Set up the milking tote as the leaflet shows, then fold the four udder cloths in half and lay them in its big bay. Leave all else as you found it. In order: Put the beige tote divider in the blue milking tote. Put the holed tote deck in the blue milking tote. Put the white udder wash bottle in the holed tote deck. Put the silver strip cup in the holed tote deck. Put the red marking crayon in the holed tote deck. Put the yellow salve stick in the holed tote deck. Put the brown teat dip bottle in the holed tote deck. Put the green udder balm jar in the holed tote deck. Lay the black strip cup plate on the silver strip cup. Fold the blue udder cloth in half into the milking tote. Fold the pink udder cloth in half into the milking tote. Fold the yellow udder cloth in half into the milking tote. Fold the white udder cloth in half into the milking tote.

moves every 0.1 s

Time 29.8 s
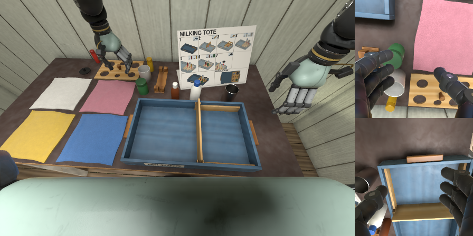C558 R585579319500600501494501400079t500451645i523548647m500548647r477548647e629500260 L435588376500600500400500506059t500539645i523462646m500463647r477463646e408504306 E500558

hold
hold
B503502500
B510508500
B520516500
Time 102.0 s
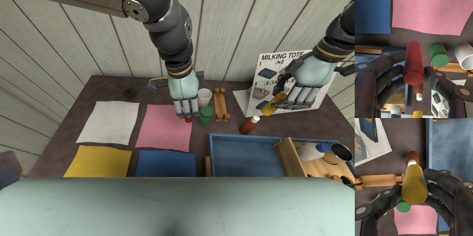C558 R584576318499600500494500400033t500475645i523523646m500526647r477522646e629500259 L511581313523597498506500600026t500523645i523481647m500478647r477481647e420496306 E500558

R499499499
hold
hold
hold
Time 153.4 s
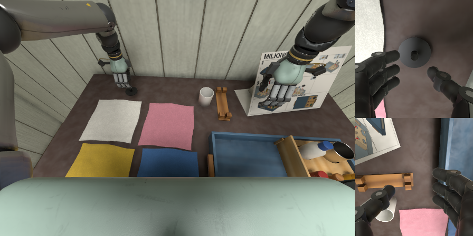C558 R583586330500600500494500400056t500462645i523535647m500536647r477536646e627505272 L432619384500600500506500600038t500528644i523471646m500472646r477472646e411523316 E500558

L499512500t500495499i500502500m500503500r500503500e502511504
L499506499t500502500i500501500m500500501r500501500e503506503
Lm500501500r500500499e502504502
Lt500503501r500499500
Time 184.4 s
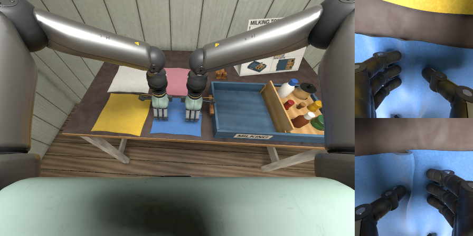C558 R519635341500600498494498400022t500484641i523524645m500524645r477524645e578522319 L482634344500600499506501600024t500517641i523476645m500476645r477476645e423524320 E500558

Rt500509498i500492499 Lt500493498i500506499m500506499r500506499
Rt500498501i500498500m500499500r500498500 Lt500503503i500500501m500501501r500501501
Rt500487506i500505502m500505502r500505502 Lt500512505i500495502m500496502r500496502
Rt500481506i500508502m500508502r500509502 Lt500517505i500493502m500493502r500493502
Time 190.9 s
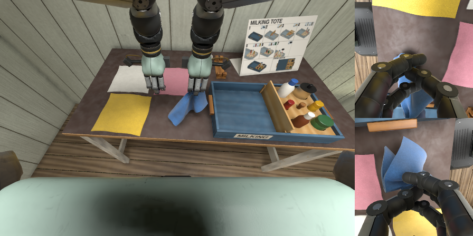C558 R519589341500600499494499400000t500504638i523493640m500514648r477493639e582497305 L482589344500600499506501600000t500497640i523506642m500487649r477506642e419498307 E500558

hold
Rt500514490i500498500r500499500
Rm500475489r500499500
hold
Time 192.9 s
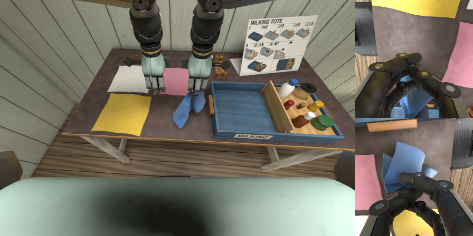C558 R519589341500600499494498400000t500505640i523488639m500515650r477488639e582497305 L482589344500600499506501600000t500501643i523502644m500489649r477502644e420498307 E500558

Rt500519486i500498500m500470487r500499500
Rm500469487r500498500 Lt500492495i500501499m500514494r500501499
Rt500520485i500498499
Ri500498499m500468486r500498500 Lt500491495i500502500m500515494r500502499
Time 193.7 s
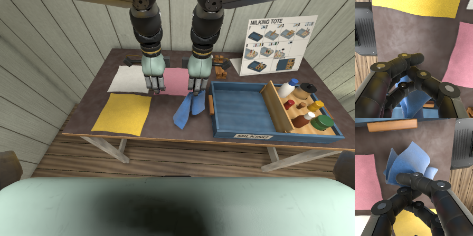C558 R519589341500600499494499400000t500504642i523486639m500516651r477486639e582497305 L482589344500600499506501600000t500499642i523504643m500489649r477504643e420498307 E500558

Rt500522483r500499500 Lt500501500i500494503r500494503
Lt500497498i500497501m500512495r500497501
Lt500494497i500501500m500513495r500501500
Lt500490494i500503498m500514494r500503498
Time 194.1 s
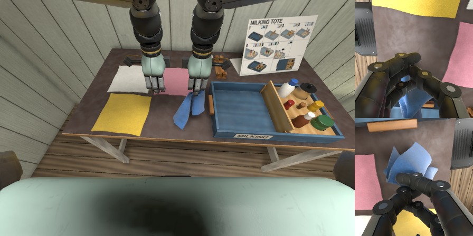C558 R519589341500600499494499400000t500504643i523485639m500516652r477485639e582497305 L482589344500600499506501600000t500501643i523501644m500490649r477501644e420498307 E500558

Lt500488493i500504498m500515493r500504498
Lt500491495i500502499m500514494r500502499
Lt500487493i500503499m500517493r500503499
Lt500489493i500502499m500516493
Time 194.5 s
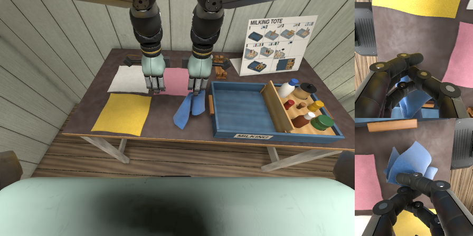C558 R519589341500600499494499400000t500504643i523485639m500516652r477485639e582497305 L482589344500600499506501600000t500499642i523504643m500489649r477504643e420498307 E500558

Lt500491495i500500501m500515494r500500501
Lt500495497i500497501m500514494r500497501
Lt500496498m500513495
Lt500497498i500497501r500497501
Lt500490494i500501499m500516493r500501499
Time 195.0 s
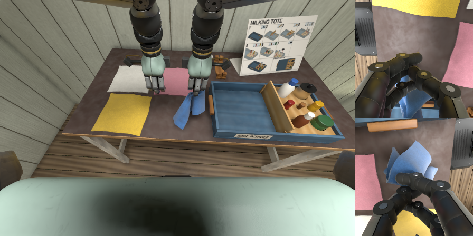C558 R519589341500600499494499400000t500504643i523485639m500516652r477485639e582497305 L482589344500600499506501600000t500500642i523502644m500489649r477502644e420498307 E500558

Lt500488493i500503499m500517493r500503499
Lt500487492i500504498m500518492r500504498
hold
Lt500492496i500500501m500515494r500499501
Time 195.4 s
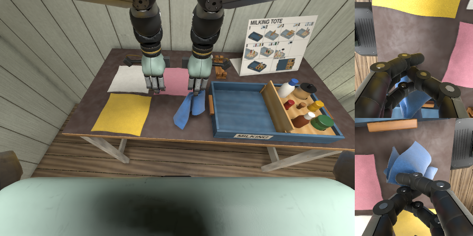C558 R519589341500600499494499400000t500504643i523485639m500516652r477485639e582497305 L482589344500600499506501600000t500499642i523504643m500489649r477504643e420498307 E500558

Lt500491496i500499501m500516494r500499501
Lt500492496m500515494
Rm500466484 Lt500499500i500496502m500512496r500496502
Lt500504502i500493503m500509497r500493503
hold
Lm500509496
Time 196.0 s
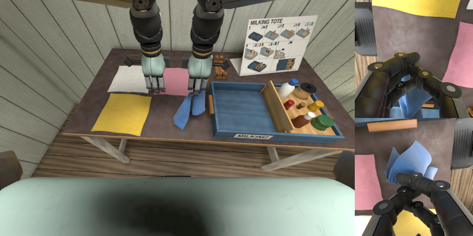C558 R519589341500600499494499400000t500504643i523485639m500516652r477485639e582497305 L482589344500600499506501600000t500503644i523499646m500490649r477498646e420498307 E500558

Lt500495497i500501499m500511495r500501499
Lt500492496i500503498m500512495r500503498
Lt500490494i500505497m500513494r500505497
Lt500486492i500506497m500516493r500506497
Lt500486492i500505498r500505498
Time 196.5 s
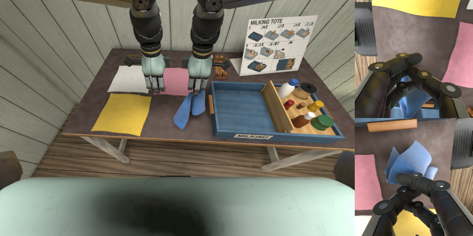C558 R519589341500600499494499400000t500504643i523485639m500516652r477485639e582497305 L482589344500600499506501600000t500500642i523503643m500490649r477503643e420498307 E500558

Lt500485491i500504498m500518491r500504498
Lt500491495i500500501m500515493r500500501
Lt500494497i500498502m500514494r500498502
Lm500515494
Lt500499499i500496501m500512495r500496501
Lt500503501i500495502m500510496r500495502
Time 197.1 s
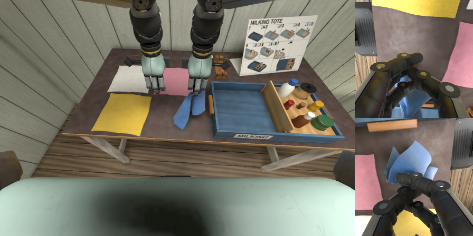C558 R519589341500600499494499400000t500504643i523485639m500516652r477485639e582497305 L482589344500600499506501600000t500499642i523503644m500489649r477503644e420498307 E500558

Lt500499500i500497501m500511496r500497501
Lt500488493i500504498m500517493r500504498
Lt500486492r500506497
Lt500491495i500503499m500514494r500503499
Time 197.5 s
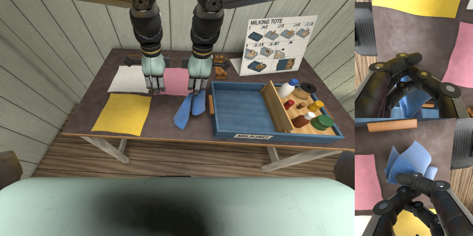C558 R519589341500600499494499400000t500504643i523485639m500516652r477485639e582497305 L482589344500600499506501600000t500499642i523503643m500489649r477503643e420498307 E500558

Lt500494497i500499500m500514494r500499500
Lt500496498i500497501m500513494r500497501
Lt500496498m500513495r500497501
Lt500492496i500501500m500515494r500501500
Lt500490494i500503499m500516493r500503499
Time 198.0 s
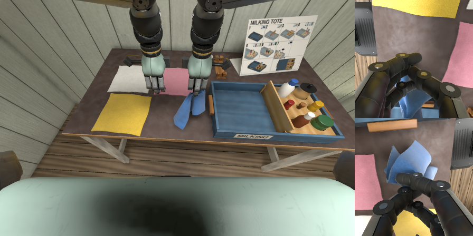C558 R519589341500600499494499400000t500505643i523485639m500516652r477485639e582497305 L482589344500600499506501600000t500500642i523502644m500489649r477502644e420498307 E500558

Li500502499r500502499
Lt500495497i500499500m500514494r500499500
Li500498501r500498501
Lt500493496i500499500m500515493r500499500
Lt500489494i500502499m500517493r500502499
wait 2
Lt500493496i500500501m500516493r500500501
Lt500495497i500498501m500514494r500498501
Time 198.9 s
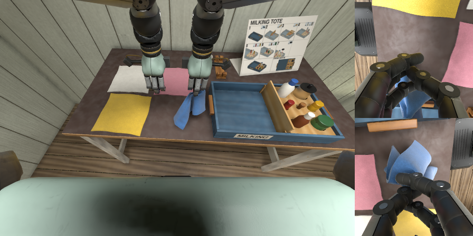C558 R519589341500600499494499400000t500505643i523485639m500516652r477485639e582497305 L482589344500600499506501600000t500498641i523504643m500489649r477504643e420498307 E500558

Lt500497498i500497501r500497501
Lt500498499i500497501m500513495r500497501
Lt500493497i500501500m500515494r500501500
Lt500488493i500504498m500518492r500504498
Lt500491495i500502499m500516493r500502499
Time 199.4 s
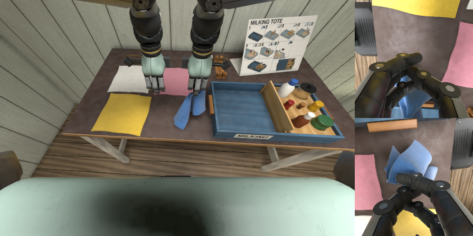C558 R519589341500600499494499400000t500504643i523485639m500516652r477485639e582497305 L482589344500600499506501600000t500499642i523503643m500489649r477503643e420498307 E500558

Lt500497499i500498501m500512495r500498501
Lt500496498i500497501m500514494
Li500498501r500498501
Lt500497499i500498501m500513495r500498501
Lt500496497i500499500r500499500
Lt500496498
hold
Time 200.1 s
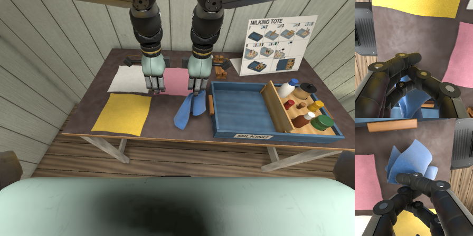C558 R519589341500600499494499400000t500505643i523485639m500516652r477485639e582497305 L482589344500600499506501600000t500500642i523501644m500489649r477501644e420498307 E500558

Lt500490494i500504498m500517492r500504498
Li500504499m500517493
Li500503499r500503499
Lt500492496m500516493
Lt500494497i500499501m500515494r500499501
Lt500495498i500498501m500514494r500498501
Lt500496498i500497501r500497501
Lt500498499i500497501m500512495r500497501
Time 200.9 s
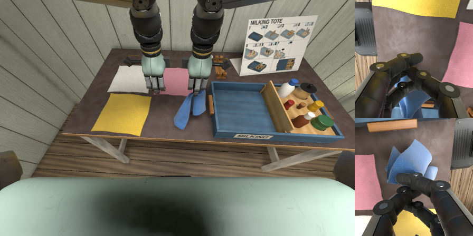C558 R519589341500600499494499400000t500504643i523485639m500516652r477485639e582497305 L482589344500600499506501600000t500499642i523503644m500489649r477503643e420498307 E500558

Lt500497499m500513495
Lt500493497i500501500m500515494r500501500
Lt500492495i500502499m500516493r500502499
Lt500495497i500501500m500514494r500501500
Lt500499499i500498501m500512495r500498501
Lt500495497i500499500m500514494r500499500
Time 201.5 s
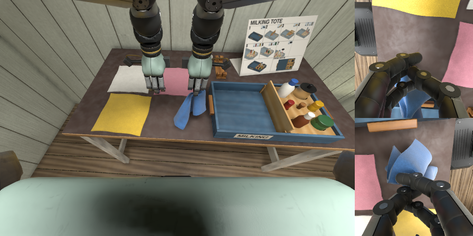C558 R519589341500600499494499400000t500504643i523485639m500516652r477485639e582497305 L482589344500600499506501600000t500500642i523502644m500489649r477502644e420498307 E500558

Lt500495497
Lt500491495i500503499m500516493r500503499
Lt500488493i500505498m500518492r500505498
Lt500488493i500504498
Lt500495497i500499500m500515494r500499500
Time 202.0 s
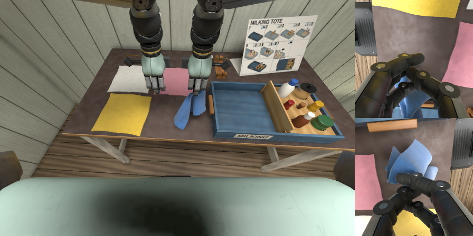C558 R519589341500600499494499400000t500504643i523485639m500516652r477485639e582497305 L482589344500600499506501600000t500498641i523506642m500489649r477506642e420498307 E500558

Lt500498500i500496502m500513495r500496502
Lt500497499
Lt500494497i500499501m500515494r500499501
Lt500497499i500499501m500513495r500498501
Lt500498499i500498500m500512495
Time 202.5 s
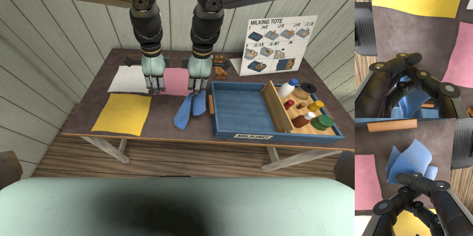C558 R519589341500600499494499400000t500505643i523485639m500516652r477485639e582497305 L482589344500600499506501600000t500499642i523502644m500489649r477502644e420498307 E500558

Lt500499500i500498501r500498501
Lt500499500
Lt500496498i500501500m500513495r500501500
Lt500499499i500499500m500512495r500499500
Lt500501500m500511496
Lt500498499i500499500m500512495r500499500
Lt500491495i500504498m500515493r500503498
Lt500488494i500505498m500516493r500505498
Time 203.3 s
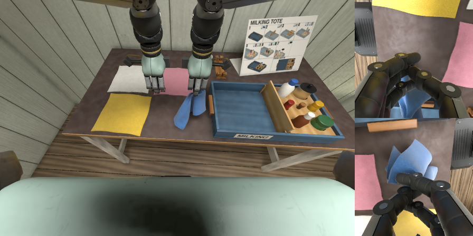C558 R519589341500600499494499400000t500505643i523485639m500516652r477485639e582497305 L482589344500600499506501600000t500499642i523501644m500489649r477501644e420498307 E500558

Lt500489494i500505498
Lt500493497i500501500m500515494r500501500
Lt500499500i500497502m500512495r500497502
Lt500502501i500495502m500511495r500495502
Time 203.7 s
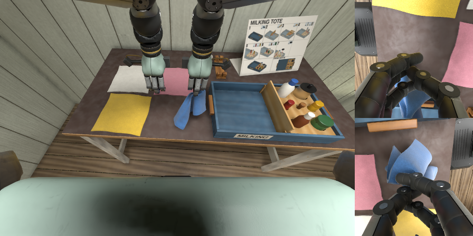C558 R519589341500600499494499400000t500504643i523485639m500516652r477485639e582497305 L482589344500600499506501600000t500499642i523503644m500489650r477503644e420498307 E500558

Lt500505503i500494503m500509497r500494503
Lt500502501i500496501m500509496r500496501
Lt500495497i500501499m500512494r500501499
Lt500497498i500501499m500511495r500501499
Lt500490495i500505498m500515494r500505498
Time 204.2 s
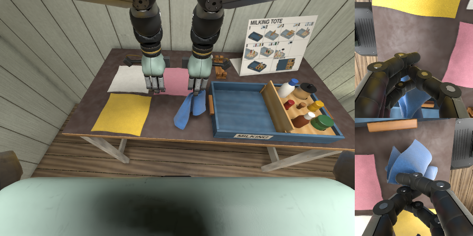C558 R519589341500600499494499400000t500504643i523485639m500516652r477485639e582497305 L482589344500600499506501600000t500500642i523500645m500489649r477500645e420498307 E500558

Lt500486492i500507497m500518492r500507497
Li500506497r500506497
Lt500497499i500499501m500513495r500499501
Lt500501500i500495502m500512495r500495502
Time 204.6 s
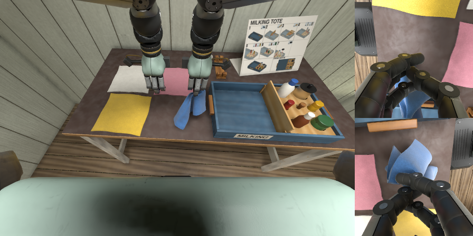C558 R519589341500600499494499400000t500505643i523485639m500516652r477485639e582497305 L482589344500600499506501600000t500498641i523504643m500488650r477504643e420498307 E500558

Lt500501501
Lm500511495
Lt500492496i500502499m500515494r500503499
Lt500490494i500504498m500516493
Lt500492496i500503499m500515494r500503499
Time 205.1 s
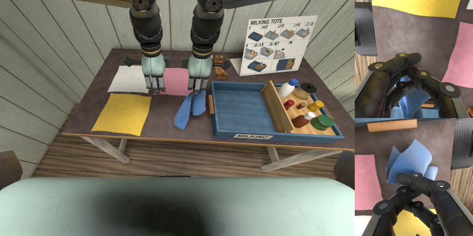C558 R519589341500600499494499400000t500504643i523485639m500516652r477485639e582497305 L482589344500600499506501600000t500499642i523502644m500489649r477503644e420498307 E500558

Lt500496498i500500501m500514494r500499500
hold
Lt500498499i500498501m500513495r500497501
L500500499500500499500t500499499i500498500m500512495
L501502499500500497500t500503501i500495501m500508496r500495502
L502506498500500494500t500506502i500493502m500506497r500494502
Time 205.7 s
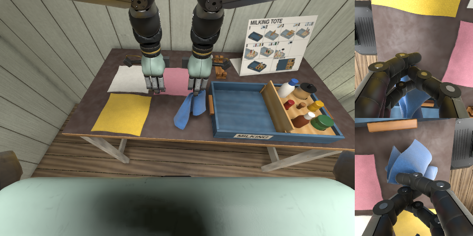C558 R519589341500600499494499400000t500505643i523485639m500516652r477485639e582497305 L482590344502600499506501600000t500500642i523501645m500489649r477500644e418499307 E500558

L504510496500500490500t500511503i500490502m500501497r500490502
L505512496500499487500t500507503i500494502m500503498r500494502
L505512496500499486500t500509502i500494501m500499499r500493501
L505513496500500486500t500504501i500497500m500500499r500497500
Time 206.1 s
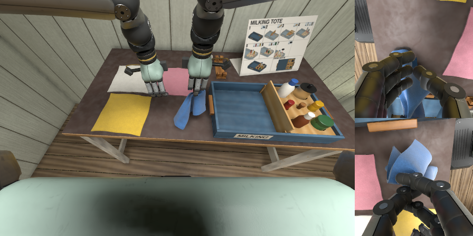C558 R519589341500600499494499400000t500504643i523485639m500516652r477485639e582497305 L485595342519598498506500600000t500509645i523492647m500491647r477492647e407507307 E500558

L504514497500500486500t500506500i500495500m500496500r500495500
L504513497501499486500t500502500i500498500m500499500r500499500
L505513497501499486500t500505500i500496500m500496500r500496500
L506514496500500486500t500502500i500498500m500498500r500498500
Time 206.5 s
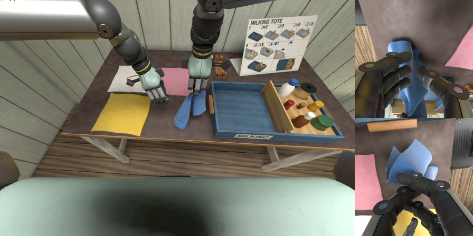C558 R519589341500600499494499400000t500504643i523485639m500516652r477485639e582497305 L487601342539592499505499600007t500513645i523488647m500488647r477488647e395517305 E500558

L505514496500500486500t500505500i500495500m500495500r500495500
L505513496500499486500t500502500i500498500m500498500r500498500
L505513496500500486500t500505500i500496500m500496500r500496500
L504513496500500486500t500502500i500498500m500498500r500498500e483523491
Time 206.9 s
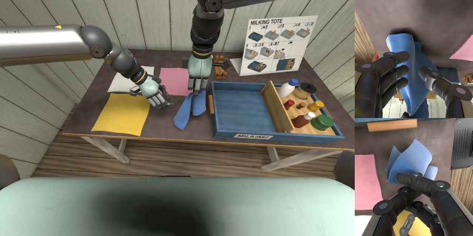C558 R519589341500600499494499400000t500505643i523485639m500516652r477485639e582497305 L490607340557582499504498600014t500517645i523485647m500485647r477485647e386529302 E500558

L505513496500499486500t500505500i500495500m500495500r500495500
L506514496500499486500t500502500i500498500m500498500r500498500
L506514496501500487500t500505500i500495500m500495500r500496500
L505513497501500488500t500502500i500498500m500498500r500498500
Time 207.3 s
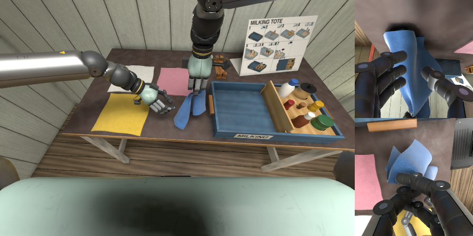C558 R519589341500600499494499400000t500504643i523485639m500516652r477485639e582497305 L492613339572569499503497600022t500521645i523481647m500481647r477481647e380539298 E500558

L504508498500499490500t500505500i500495500m500495500r500495500
L502505498500499494500t500507500i500493500m500493500r500493500
Lt500510500i500490500m500490500r500490500
L501500499500500499500t500511500i500489500m500489500r500489500
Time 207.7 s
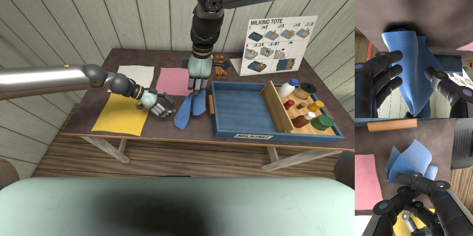C558 R519589341500600499494499400000t500504643i523485639m500516652r477485639e582497305 L493615339579562500502497600035t500527645i523474647m500474647r477474647e377545296 E500558

Lt500512500i500489500m500489500r500488500
L500499499t500513500i500488500m500488500r500488500
Lt500513500i500488500m500488500r500488500
Lt500510500i500490500m500490500r500491500
